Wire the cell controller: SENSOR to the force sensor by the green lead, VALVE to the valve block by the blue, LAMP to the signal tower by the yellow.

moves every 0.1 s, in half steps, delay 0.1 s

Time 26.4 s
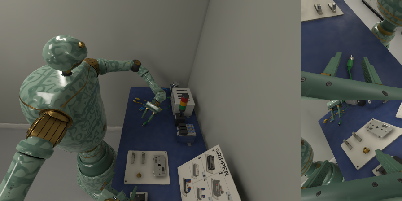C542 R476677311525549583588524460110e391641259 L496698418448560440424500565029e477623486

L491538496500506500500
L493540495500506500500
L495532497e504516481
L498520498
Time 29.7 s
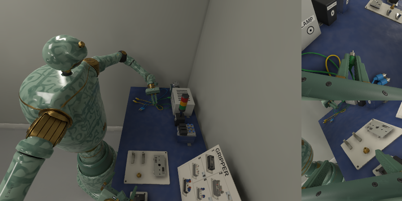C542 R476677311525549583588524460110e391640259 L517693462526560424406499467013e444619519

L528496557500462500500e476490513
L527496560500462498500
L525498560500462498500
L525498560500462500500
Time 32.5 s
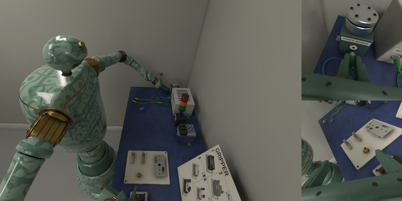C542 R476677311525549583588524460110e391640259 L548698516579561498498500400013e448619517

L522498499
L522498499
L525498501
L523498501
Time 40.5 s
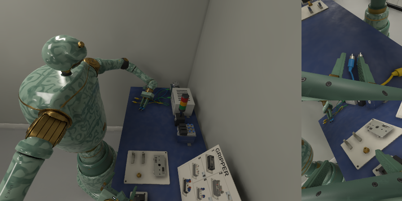C542 R476677311525549583588524460110e391640259 L489702458462557427430534563028e450632512

L500528498522500518500
L506522491525500523500
L505510493526500525500
L503508493521500522500
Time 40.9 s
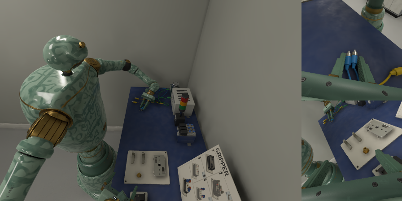C542 R476677311525549583588524460110e391640259 L489706457452561437427511567029e457633507

L503508495516500517500
L503504497510500508500
hold
hold
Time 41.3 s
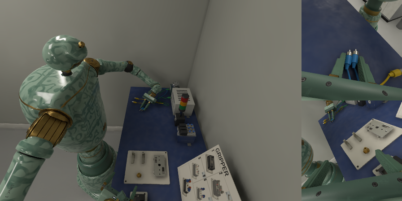C542 R476677311525549583588524460110e391640259 L490707456447562442426500568029e460633504

L500502500
L500502500500500500500
L502498500500500500520
L502478500500498500500
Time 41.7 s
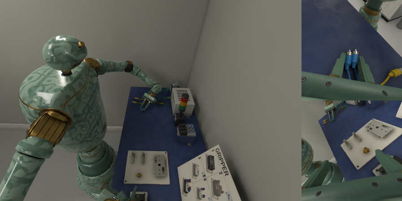C542 R476677311525549583588524460110e391640259 L490707456447562442426500568035e460633504

L504454499
L511442502500496500500
L515444501500494500500
L510466500
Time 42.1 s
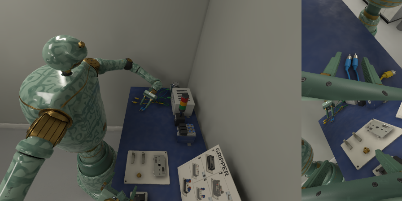C542 R476677311525549583588524460110e391640259 L492696456449562441424500565049e459628507

hold
L500498500
hold
hold
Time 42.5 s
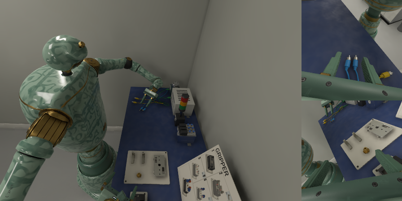C542 R476677311525549583588524460110e391640259 L493695456449562440424500565049e459628507

hold
hold
hold
hold
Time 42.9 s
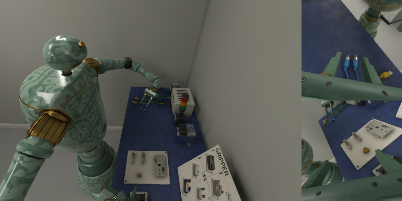C542 R476677311525549583588524460110e391640259 L493695456449562440424500565049e459628507

hold
hold
hold
hold
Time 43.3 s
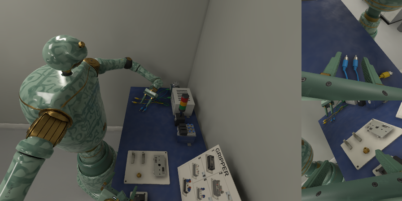C542 R476677311525549583588524460110e391640259 L493695456449562440424500565049e459628507

hold
hold
hold
hold
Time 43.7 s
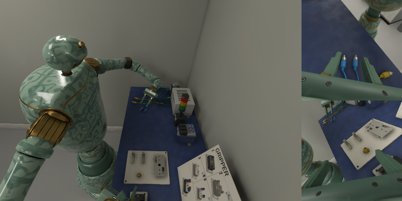C542 R476677311525549583588524460110e391640259 L493695456449562440424500565049e459628507

hold
hold
hold
L501504496492500490480
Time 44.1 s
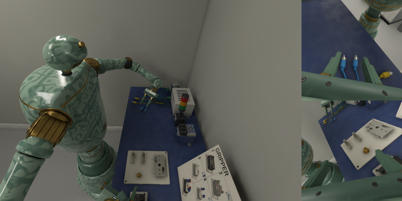C542 R476677311525549583588524460110e391640259 L493695456449562440424500565049e459628507

L502510491481502479500
L502512489476504474500
L503512487476504472500
L504514489479504476500
